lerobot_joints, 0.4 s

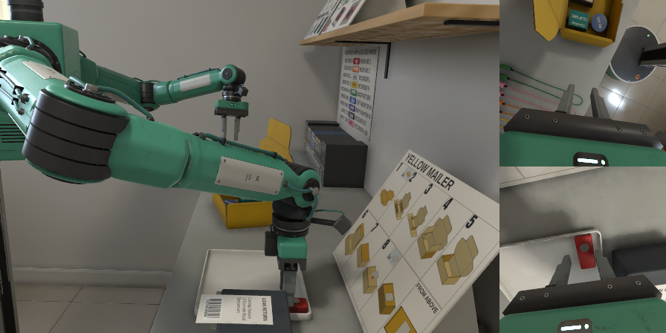R joints 72 71 -91 94 82 -72 40, 545 -492 37, 0 0 -100, -27 -96 0, 45. L joints 64 46 -56 94 88 -99 -47, 607 255 186, -9 -26 -96, -100 1 9, 30. Torso joints 652. Base. Camera 278 -1143 457, 27 93 -25, 96 -27 3
{"right_j1.pos": 71.7, "right_j2.pos": 70.6, "right_j3.pos": -91.2, "right_j4.pos": 94.0, "right_j5.pos": 82.3, "right_j6.pos": -72.1, "right_j7.pos": 40.1, "right_grip.pos": 41, "left_j1.pos": 64.1, "left_j2.pos": 46.0, "left_j3.pos": -55.8, "left_j4.pos": 93.9, "left_j5.pos": 87.6, "left_j6.pos": -99.1, "left_j7.pos": -46.9, "left_grip.pos": 28, "t1.pos": 651.7, "forward.pos": 0.0, "left.pos": 0.0, "turn_left.pos": 0.0}

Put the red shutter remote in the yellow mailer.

{"right_j1.pos": 70.3, "right_j2.pos": 69.9, "right_j3.pos": -91.4, "right_j4.pos": 93.0, "right_j5.pos": 81.8, "right_j6.pos": -70.5, "right_j7.pos": 39.9, "right_grip.pos": 41, "left_j1.pos": 64.1, "left_j2.pos": 46.0, "left_j3.pos": -55.8, "left_j4.pos": 93.9, "left_j5.pos": 87.6, "left_j6.pos": -99.1, "left_j7.pos": -46.9, "left_grip.pos": 28, "t1.pos": 651.7, "forward.pos": -0.1, "left.pos": 0.0, "turn_left.pos": 0.0}
